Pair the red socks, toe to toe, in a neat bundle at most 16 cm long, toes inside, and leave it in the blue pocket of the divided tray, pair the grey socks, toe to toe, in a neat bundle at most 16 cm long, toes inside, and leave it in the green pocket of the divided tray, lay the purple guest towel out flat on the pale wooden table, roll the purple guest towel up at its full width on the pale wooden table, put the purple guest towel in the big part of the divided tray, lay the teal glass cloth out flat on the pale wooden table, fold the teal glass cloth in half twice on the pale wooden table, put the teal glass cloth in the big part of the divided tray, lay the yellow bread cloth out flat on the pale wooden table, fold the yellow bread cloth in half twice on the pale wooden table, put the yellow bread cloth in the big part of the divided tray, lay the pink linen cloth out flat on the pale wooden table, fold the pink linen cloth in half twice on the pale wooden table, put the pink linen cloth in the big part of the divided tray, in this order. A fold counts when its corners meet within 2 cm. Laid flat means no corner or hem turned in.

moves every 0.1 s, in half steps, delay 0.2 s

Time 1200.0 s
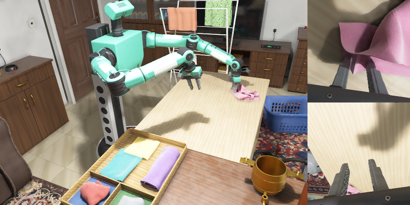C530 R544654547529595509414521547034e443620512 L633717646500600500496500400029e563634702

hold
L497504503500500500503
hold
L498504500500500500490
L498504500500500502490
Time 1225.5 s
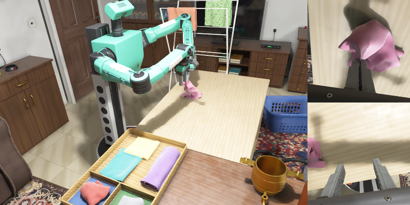C530 R533668597497600501451500413050e472628531 L545696658492599486588500452002e553609754

R521516551503492503500 L489556535497510503500e488554531
R522516555503492503500 L491554535497510503500e487544527
R518514547503492503500 L492542528498510500500e490528521
R511508534 L492528520
R504504518 L494512511500504500500
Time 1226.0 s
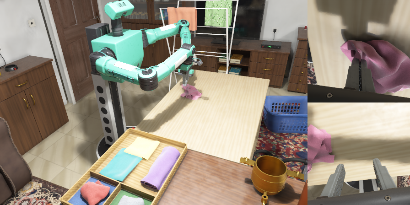C530 R539672610493600503458500409050e481630541 L543711667489598484584501445002e550620762

R499500506
R498500500500500500500
hold
hold
hold
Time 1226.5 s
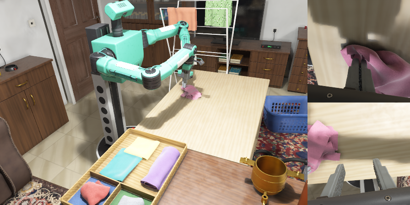C530 R540673613492600503459500409050e483631544 L543713670488598484582500443002e550621764

R495496497 L497498497
R495496495 L497498495
R495498495
hold
hold
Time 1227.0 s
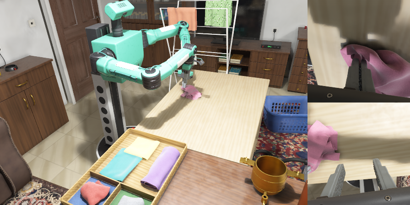C530 R540673613493600503459500409050e482631543 L543713669488598484582500443002e550621763

R497502503502504498500
R497508505505512493503
R495516507506520489500
R494520509507526486493
R496522511509528484500
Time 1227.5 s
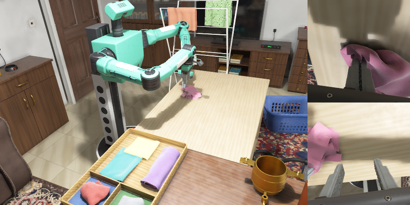C530 R540675614497600506452504412053e481633541 L543713669488598484582500443002e550621763

R499520513509530484500
R499520513509530484500
R496522511509528484500
R496522511509528484500
R497520513509528484496
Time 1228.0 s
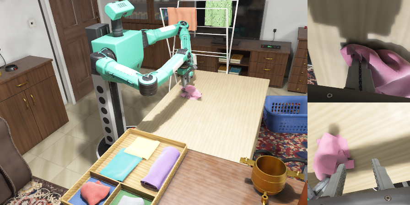C530 R540681617514598512433518428046e477639537 L543713669488598484582500443002e550621763

R497520513509530484500
R499520513509530484500
R498520511509528484500
R496520511509528484500
R494520511509528484500
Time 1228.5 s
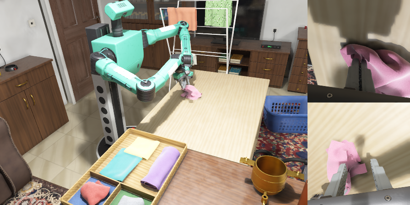C530 R540686620531594514420534450042e473646535 L543713669488598484582500443002e550621763

R494520511509528484496
R496520509509528484500
R496520509509530484500
R495520507509530484500
R497518507509528484500
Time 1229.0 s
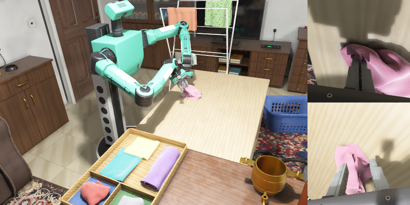C530 R539692623547588510416548474038e471654536 L543713669488598484582500443002e550621763

R497516507505522487500
R495510505504516491503
R497504503503510495500
R496500501502504498496
hold
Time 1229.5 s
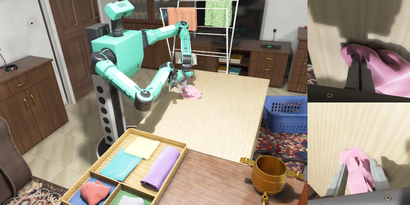C530 R539696625557582505418557492041e470661538 L543713669488598484582500443002e550621763

hold
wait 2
R499496488500506502500 L496496499495502497500
R503492475501512506500 L496496499491502494500
R507490464501520512500 L496496499483504489500
R509490457501526516500 L496496501481506486500e474524540
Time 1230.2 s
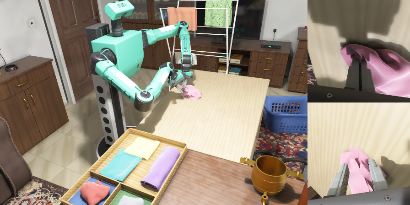C530 R539695622556583503417556496035e469661537 L542713669490598481582497442002e549621765

R510490459501530516500 L496496501478508484500e469528546
R511490463501530516500 L496496501478508484500
R510490469501530516500 L496496499478508484500
R511492475501532516503 L496494499478508484500
R509496484503532514500 L498496500483506485500
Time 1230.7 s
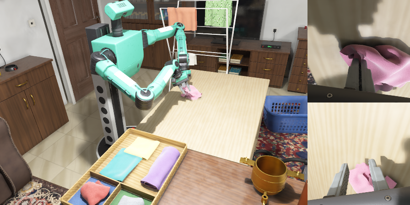C530 R542693613543590492412543518035e472658539 L542713669501593463576476440002e541626776

R509498492505530513495 L500496500487506486500
R510500500506530511500e518512529 L498496498494506489500
R513500505508532510500e519514533 L495496497498506490500
R515502513508532510500e522508536 L496498499498504490500
R516500517508530509500e527490531 L496498501497504488500
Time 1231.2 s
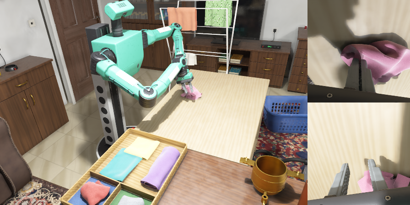C530 R545693612528595487416531545033e476660545 L542712669508588454569462439002e537628780

R515502523506530509500e529480531 L496498501497506488500
R518502527508532509500e530484535 L496496501498506490500
R518504529508532510500e530484536 L498496498498504490500
R519506531508532510500e530480536 L498498498497504488500
R519502533508530509500e527486541 L500498498497506488500
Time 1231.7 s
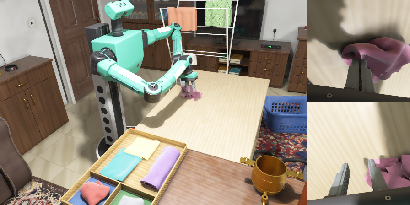C530 R550695618516598487430520569033e484656554 L542712669514586452562454437002e536629782

R518502537508530509503 L500498498498506490500
R514506536510530508500 L498500498498504490500
R512512536510530508496 L498498498498504492500
R510526539512530508500
R507538543511528506500
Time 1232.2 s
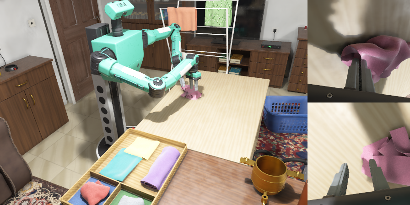C530 R555696627504600492451509587032e489656565 L542712669520584449555448435002e535629782

R502542538509522504500
R498532529506516501500
R497516515504508499500 L498498500500500498500
hold
R498498498
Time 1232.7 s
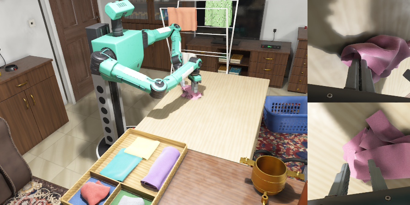C530 R557705636500600499467501594032e490662572 L542712669520584449555447435002e535629782

hold
R496500499
R494510499
R491522498
R491528498
R492526500502500500500
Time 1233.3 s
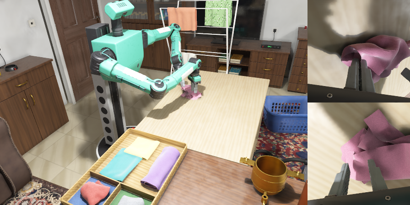C530 R556707636500600499467501594032e489663571 L542712669520584449555447435002e535629783

R496516499
hold
hold
hold
R496500501
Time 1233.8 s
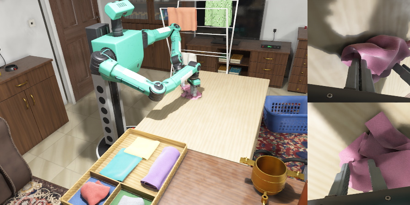C530 R555711635500600500467500594032e488665571 L542712669520584449555447435002e535629783

R496504501
R498508500
R500508500
R500508500
R500510500
R500510500
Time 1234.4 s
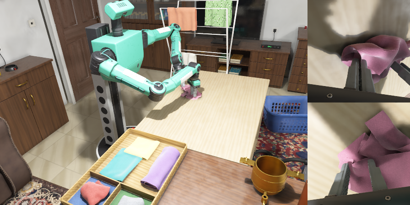C530 R556714636500600500467500594032e488666571 L542712669520584449555447435002e535629783

R498510498
R498508498
R499508496
R500506498
R498498500
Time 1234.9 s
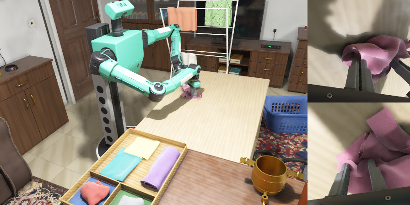C530 R556716635500600500467500594032e488667572 L542712669520584449555447435002e535629783

hold
R498498498
hold
hold
hold
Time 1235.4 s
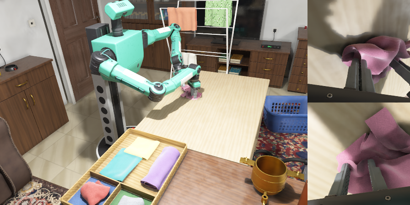C530 R556716635500600500467500594032e488667572 L542712669520584449555447435002e535629782

hold
R496500499
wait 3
R498500500
R498502500498500500490
R498500500500500500490
hold
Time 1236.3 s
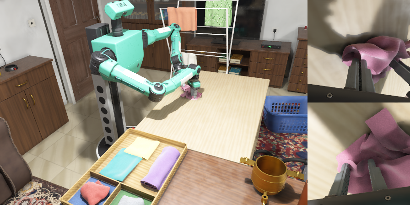C530 R556716635500600500467500594023e488667572 L542712669520584449555447435002e535629782

R498500498500500500503
R498502498500500500495
R498500498500500500490
hold
R498500498500500500504
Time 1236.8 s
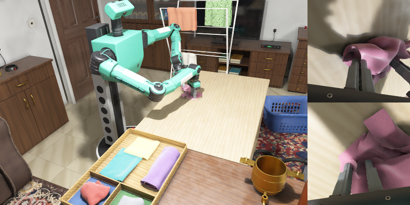C530 R556716635500600500467500594015e488667572 L542712669520584449555447435002e535629782

R498502500500500500496
hold
R496500499
R498500498
R498500498500500500495
hold
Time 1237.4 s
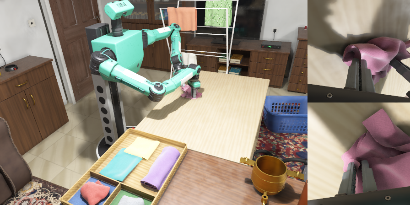C530 R556716635500600500467500594012e488667572 L542712669520584449555447435002e535629782

R498500500500500500495
hold
hold
hold
hold
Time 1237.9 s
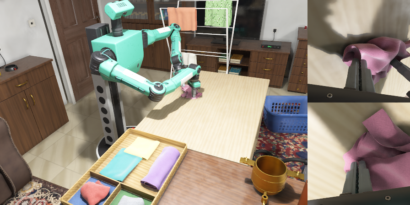C530 R556716635500600500467500594002e488667572 L542712669520584449555447435002e535629782

hold
R498488498502500500500 L498490498503506497500
R497472497504500501500 L500480498507512494500
R498452492509498502500 L501466496510518492500
R498438490511496504500 L501456494514524489500
R497432488511496504500 L501450494516528488500
R495432485511496504500 L498448492514526491500
R493434485 L496444489509516494500
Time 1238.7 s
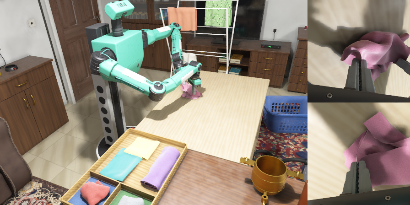C530 R556706634498600506465494594002e488663568 L542705668518587453541450424002e536626781

R492434483504502501500 L495440485505508497500
R490436482502502502500e505460476 L494438481e513474485
R489438476504502501500e504450469 L491438479502502502500
R488436472504502501500e500438463 L491436475502502502500
R486436472e499444465 L488434474
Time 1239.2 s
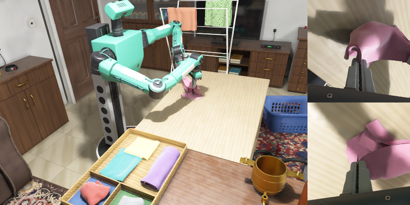C530 R554690630496599511465489593002e489654561 L542690665517589457531454417002e538620779

R484436473502502502500e498448470 L488434472502502500500
R484436473503502503500e495446468 L487434470
R486434472504502501500e494446471 L489434470502504502500
R485438470502502502500e492446471 L488440472
R484438473502504502500e490440471 L486438472502504500500
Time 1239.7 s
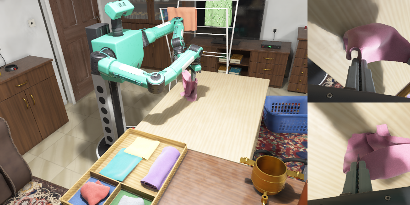C530 R551673623495599513467486593002e487639552 L540673658516590458530456416002e543612772

R482440471 L484438473
R480438472502502500500e487458476 L484436471502502500500
R479440470502502500500 L482440471502502502500
R477442468502504500500 L482442471502504502500
R476446466500504502500e478450472 L482444471
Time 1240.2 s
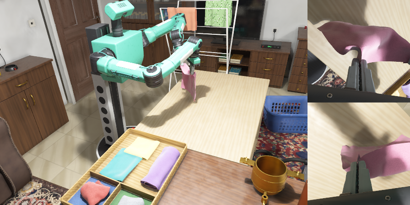C530 R547658615495599515469484594002e484627545 L536657651514590460528457414002e547602763

R476444466e473430471 L481444469502504500500
R476444466500502500500e472436473 L479448470502504500500
R480454472502502500500e477466478 L480456474
R485466479 L486468481
R491482488 L492482490500502500500
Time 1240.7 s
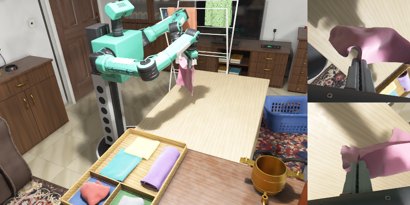C530 R542644607496599516472484595002e477614538 L532644644512591461526459413002e548593754

hold
R498498500500502500500
hold
hold
hold
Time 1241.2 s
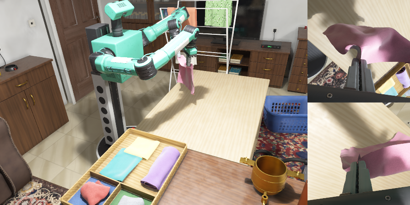C530 R541641605495599516473483595002e476613537 L531641642512591461525459412002e549592753

hold
hold
hold
hold
R496498499
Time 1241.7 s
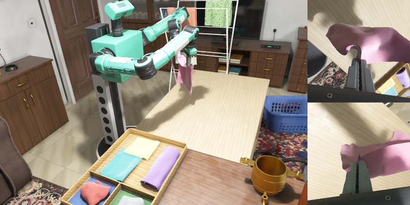C530 R541641605495599516473483595002e476613537 L531641642512591461525459412002e549592753

hold
hold
hold
hold
hold
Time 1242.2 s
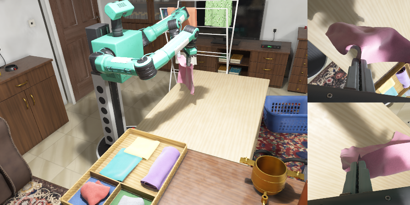C530 R541641605495599516473483595002e476613537 L531641642512591461525459412002e549592753

hold
hold
hold
hold
hold
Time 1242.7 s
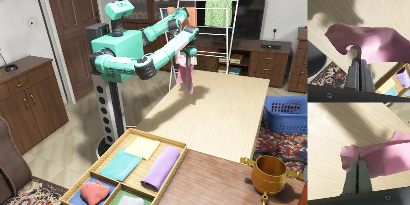C530 R541641605495599516473483595002e476613537 L531641642512591461525459412002e549592753

hold
hold
hold
hold
hold
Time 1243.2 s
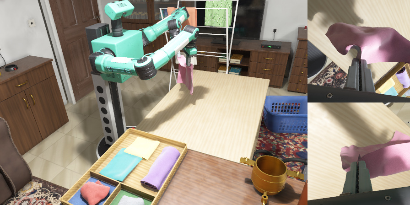C530 R541641605495599516473483595002e476613537 L531641642512591461525459412002e549592753

hold
hold
hold
hold
hold
hold
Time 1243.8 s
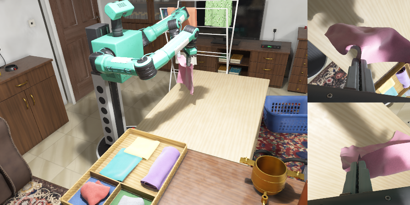C530 R541641605495599516473483595002e476613537 L531641642512591461525459412002e549592753

R498498498
R499500494 L497498503502500500500
R502500489 L495498505504500501500
R503498487 L493498508
R501496487 L493498508504500501500
R501496487 L494500509
R501496487 L494500511504500501500
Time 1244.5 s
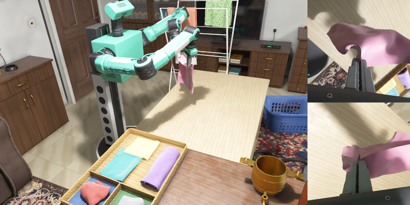C530 R542641603495599516473483595002e476613536 L530641643511592462525461412002e548591753

R496498501 L498500498502500500500
R495500503
hold
hold
hold
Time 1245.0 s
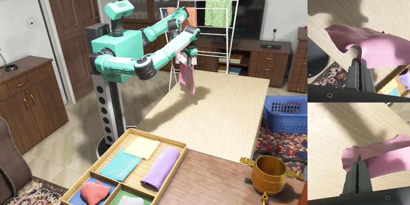C530 R542641603495599517473483595002e476613536 L530641643511593464526462411002e549591753

hold
R498498498
hold
hold
hold
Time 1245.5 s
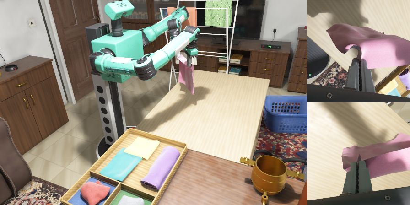C530 R542641603495599517473483595002e476613536 L530641643511592464526462411002e549591753

hold
hold
hold
hold
R500500490500504500500 L505500493502506502500
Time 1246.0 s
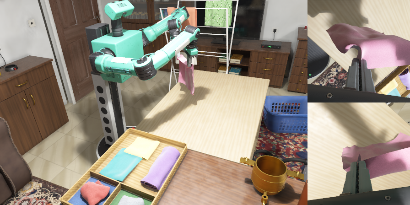C530 R542641603495599517473483595002e476613536 L530641643511592464526462411002e549591753

R502502479500510500500 L515502483502512502500
R505504464502518502500 L530506469502518500500
R507508456502524502500 L538510459502522500500
R506510452502524500500 L541512454504524499500
R504512452502524500500 L541510454504524499500
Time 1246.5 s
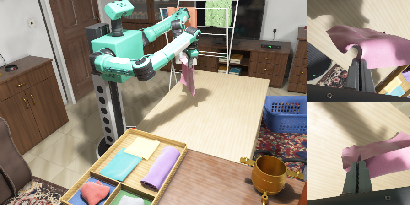C530 R543642596497598518484482597002e473614533 L536643638506593464515464408002e552594749

R502512453502526500500 L537512455502526500500e519508457
R505514456502526500500 L536514458502526500500
R505512458502524500500 L537514455502524500500
R505514458502524500500 L541516454502524500500
R503514458502524500500 L541518454502524500500
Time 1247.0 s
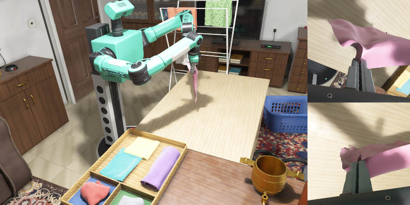C530 R545646585501598520505480598002e467616527 L547646626498594466494466406002e556596737

R502516461504524499500 L538520457502524498500
R501518465504524499500 L536520460502522498500
R501520467502524500500 L536520460500522498500e512516450
R503520467502522498500 L536520458500522498500e511514447
R505520466503522497500 L536522456502524498500e510518441
